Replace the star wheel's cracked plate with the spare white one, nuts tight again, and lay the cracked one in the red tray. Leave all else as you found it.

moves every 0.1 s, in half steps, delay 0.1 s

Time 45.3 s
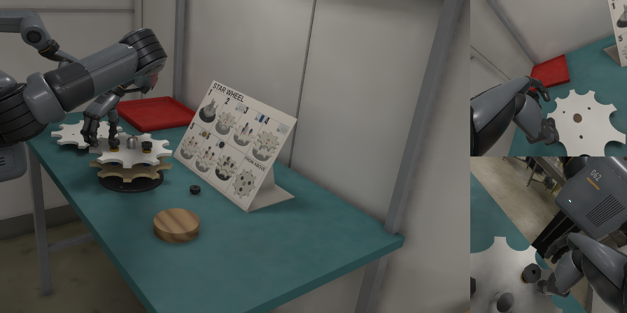C524 R411631562500600500441500419046t514514623i526577624m506577624r487540567e450554509 L368616634512599493448500414021t517479607i526428609m506456575r487460567e265566589

R541480505500504500500 L503500500
R571492506500512500500 L503500500
R555502505500534500500
R520506500500560500500
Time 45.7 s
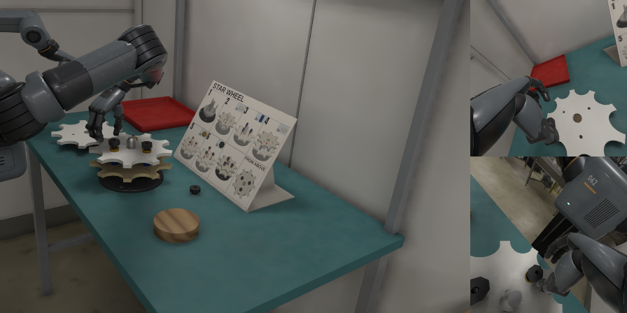C524 R418627563500600500438500422044t516516623i526577624m506577624r487540567e451553507 L368616634512599493448500414021t517479607i526428609m506456575r487460567e265566590

R501500499500582500500
R497494497499596499500e527484425
R497494497500602500500
R499498499501604499500
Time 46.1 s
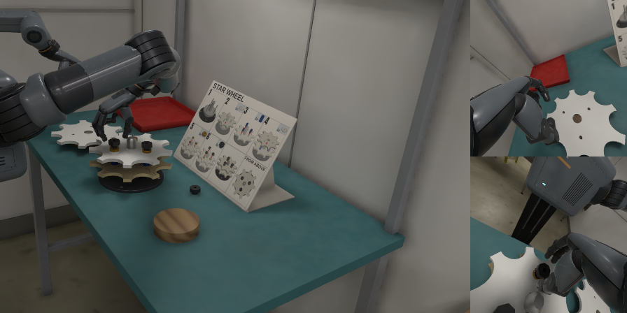C524 R421628563500600499405500468044t516516623i526577624m506577624r487540567e457552495 L369616634512599493448500415021t517479607i526428609m506456575r487460567e265566590

R499504499501606499500
R497506500501598501500e499472425 L497500500
R496508501501582501500 L497500500
R496510501500562500500
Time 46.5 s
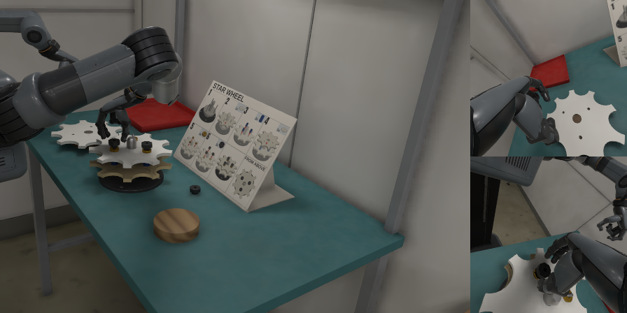C524 R421628563501600499406501535044t516516623i526577624m506577624r487540567e459547477 L369616634512599493448500415021t517479607i526428609m506456575r487460567e265566589

R497508500500536500500
hold
hold
hold
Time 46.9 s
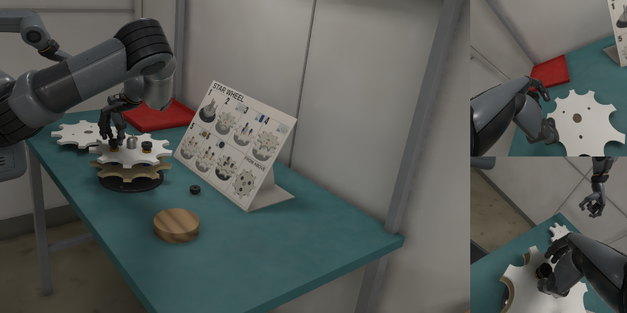C524 R420630563500600499427500568044t516516623i526577624m506577624r487540567e458544473 L368616634512599493448500415021t517479607i526428609m506456575r487460567e265566589

R501506499501540499500t500502500i500498500m500498500
R503510500501574499500t500508500i499492500m500492500 L500500500
R501508499501552499500t500512500i499489500m500489500
R500506497500514500500t500511500i499489500m500489500
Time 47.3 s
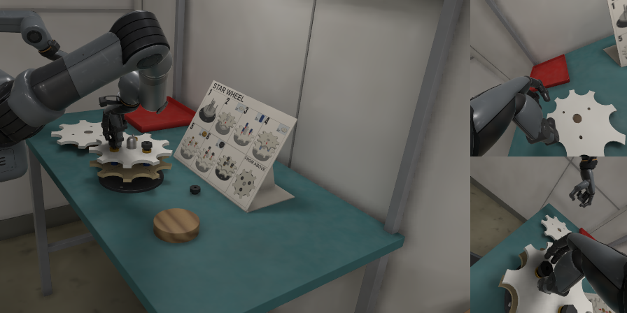C524 R421631563500600500441500581042t516517623i526576624m506576624r487540567e455539471 L369616634512599493448500415021t517479607i526428609m506456575r487460567e265566589

R500504500500496500500t500509500i500499500m500496500 L501500501
R503504500500492500500t501503499i500498499m500499499
R503504497500492500500t502514496i500494498m500495498r500500497
R501504499500492500500t502522492i499487496m500490495
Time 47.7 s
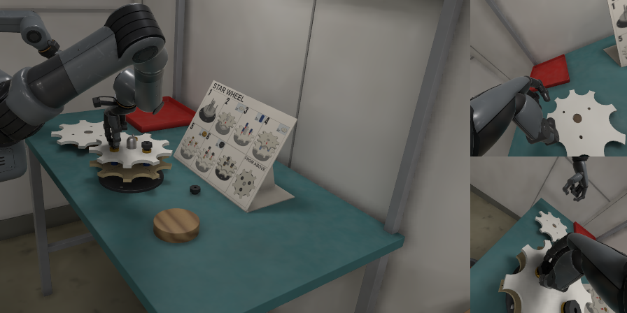C524 R420631563500600500451500587027t517525624i526570625m506568625r487540567e454538471 L368616634512599493448500415021t517479607i526428609m506456575r487460567e265566590

R500500500499490499500t502522493m500489496r500500497
R500498500499486501500t501523493i499485497m500487496r500500497
R500496500499460501500r500500497
R501494499500430500500m500488496r500500497
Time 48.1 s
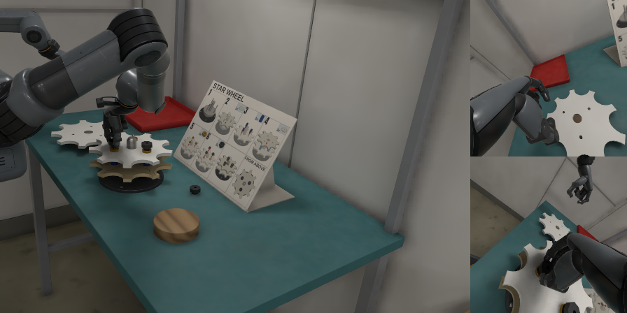C524 R420632563500600500445500583024t517527623i525568624m506567624r487540563e456540471 L368616634512599493448500415021t517479607i526428609m506456575r487460567e265566590

R501494499500406500500t502523492i499486496r500500497
R501496499500390500500
R501496499501384501500r500501498e498530589
R501494499500380503500
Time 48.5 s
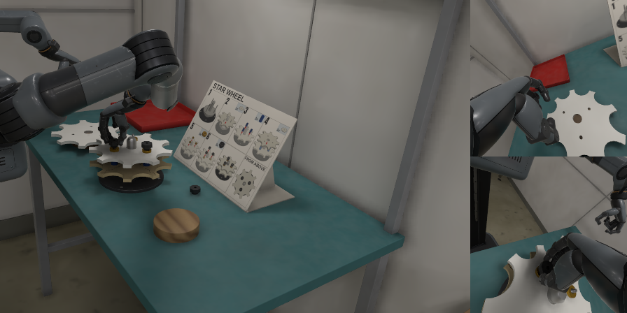C524 R421631563500600500409501542024t516527623i525569625m506568625r487540559e461550480 L368616634512599493448500414021t517479607i526428609m506456575r487460567e265566589

R501494499500382500500
R501494499500384500500r500501499
R501494499500382500500e457504585
R501498499499382499500
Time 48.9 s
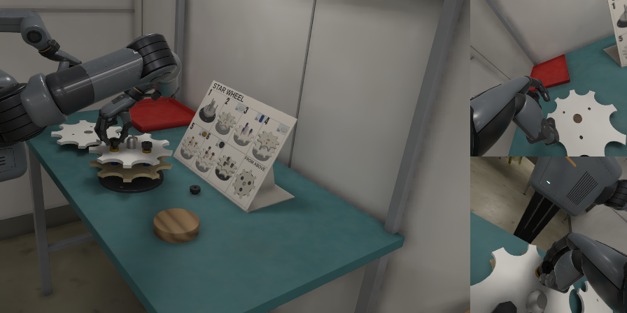C524 R421631563499600501415500447024t515527623i525568625m506567624r487541558e456555500 L368616635512599493448500414021t517479607i526428609m506456575r487460567e265566590

R501500501500382497500
R501500501499386499500e456484546
R500500500499406499500
R500500500500432500500t505523492r500501499
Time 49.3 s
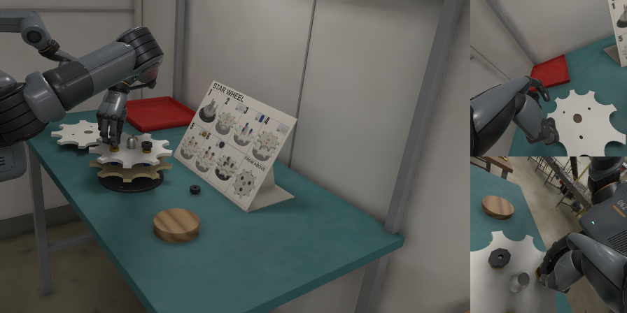C524 R421631563499600500488500401024t515527623i525568625m506567624r487542557e447554513 L368616635512599493448500415021t517479607i526428609m506456575r487460567e265566590

R501500499500462500500
R501500499
hold
hold
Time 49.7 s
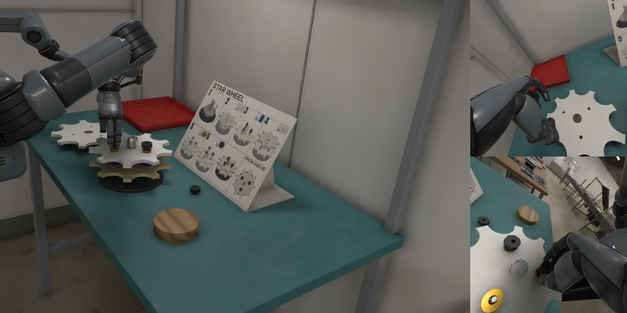C524 R421631563500600500521500402024t516527623i525568625m506567624r486543556e444552515 L368616634512599493448500415021t517479607i526428609m506456575r487460567e265566590

R503484500
R504468504500496500500
R508460526500476500500e477476506
R514462551500450500500e452466522
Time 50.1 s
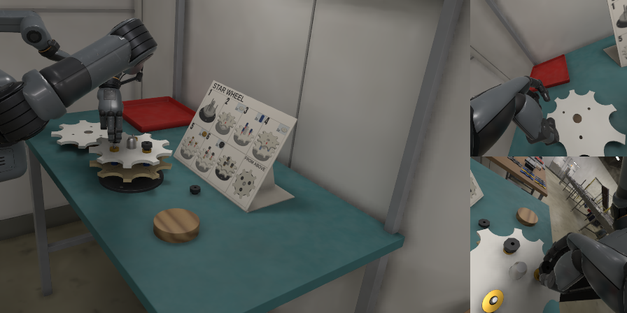C524 R421628564500600500521500402024t516527623i525568625m506567624r486543556e443550514 L368616634512599493448500415021t517479607i526428609m506456575r487460567e265566590

R521478584500422500500e443476534
R528496605501400501500e452494536
R530510613501392501500e464504529
R533512613503390500500
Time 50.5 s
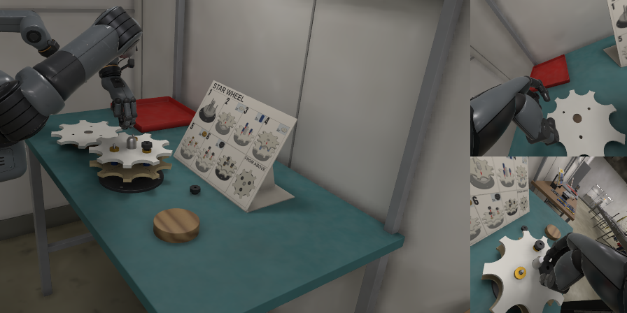C524 R425622577499600499562500421024t516527623i525568625m506567624r486543556e433546521 L368616634512599493448500415021t517479607i526428609m506456575r487460567e265566590

R533514613503390500500
R535516612503390500500
R533522613503390500500
R532534612504392501500
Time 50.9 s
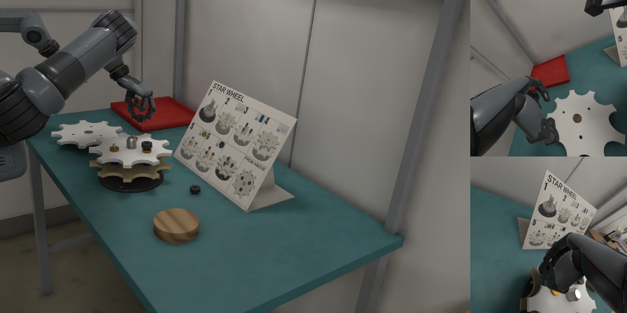C524 R432625602499600498600501491024t516527623i525568625m506567624r486543556e431549524 L368616634512599493448500415021t517479607i526428609m506456575r487460567e265566590

R528566594504408501500
R522598571504428501500
R511614540504460501500
R503612514504486501500
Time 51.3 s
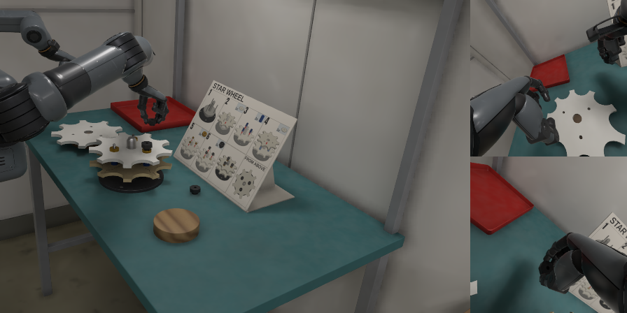C524 R439638625500600498577501564024t516527623i525568625m506567624r486543556e436563526 L369616634512599493448500415021t517479607i526428609m506456575r487460567e265566590

R497590503503496500500
R496564499
R499542499503500500500
R499528499
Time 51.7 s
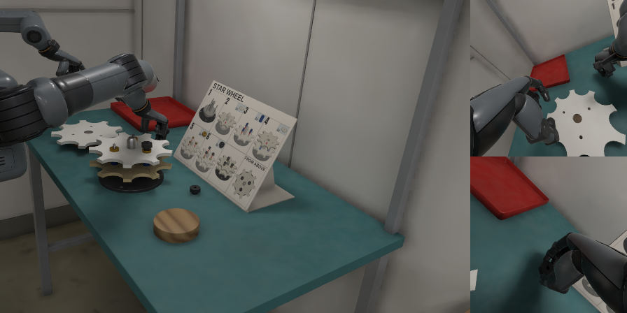C524 R439658627500600499572501569024t516527623i525568625m506567624r486543556e436574530 L368616634512599493448500415021t517479607i526428609m506456575r487460567e265566590

R501516499
hold
hold
hold
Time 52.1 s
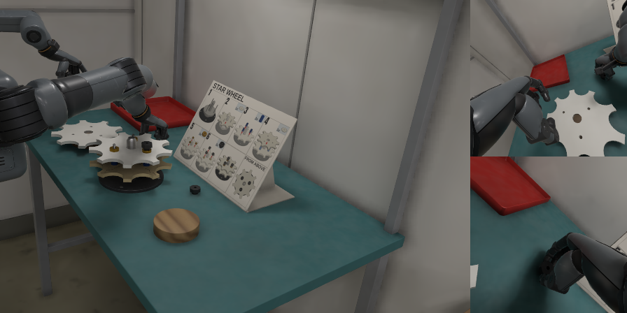C524 R439661627500600500572500569024t516526623i525568625m506567624r486543556e435576530 L368616634512599493448500415021t517479607i526428609m506456575r487460567e265566590

R500504500t503518495i499490497m500492497
R500502500t501506499i500497499m500497499
Rt500499500i500501500m500501500
R499500499t500499500i500501500m500501500
Rt500499500i500502500m500502500
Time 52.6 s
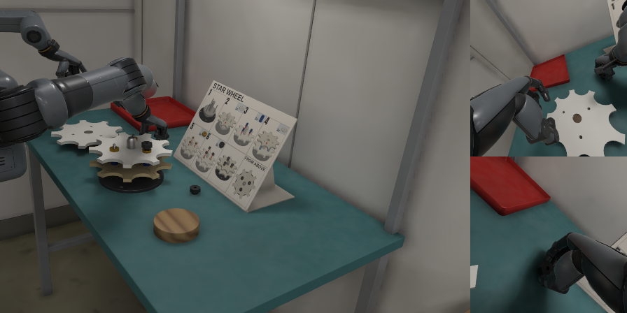C524 R439661627500600500572500569027t516525623i525568625m506567624r486543556e435576530 L368616634512599493448500415021t517479607i526428609m506456575r487460567e265566590

R500494500t500499500i500502500m500502500
R500476500t500495500i501506500m500506500r500499502
R500450500t500494500i501506500m500507500r500499505
R501418499i500504500m500505500r500497506
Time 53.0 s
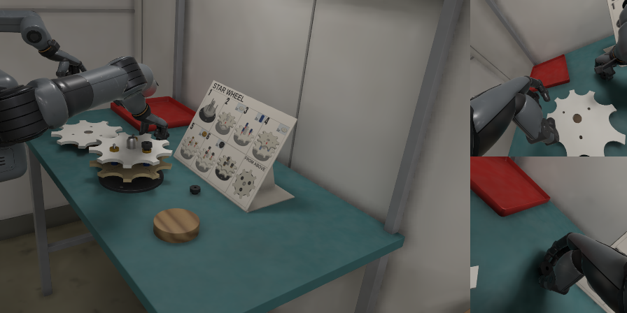C524 R439659627500600500572500569032t516523623i526572625m506571624r486543557e436575530 L368616634512599493448500415021t517479607i526428609m506456575r487460567e265566590

R500392494500502500500r500498506
R503378477500512500500t501499500r500499505
R503384452499522501500r500500504
R505416417499540501500
